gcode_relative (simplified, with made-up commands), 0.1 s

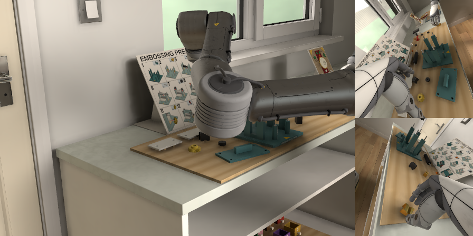R 501 -394 806, 0 0 -100, 50 86 0, 32, tips 15 27 134, 25 75 135, 6 75 135, -11 75 131. L 563 282 960, 0 0 -100, -50 87 0, 104, tips 9 10 133, 25 -112 135, 6 -113 135, -11 -113 131. Base. Camera -283 1229 1281, 69 -67 -29, -70 -71 -3

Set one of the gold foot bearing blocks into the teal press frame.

T1 G91 G1 X-0.4 Y0.2 Z-4.2 A0.0 B0.0 C0.0 S31.5
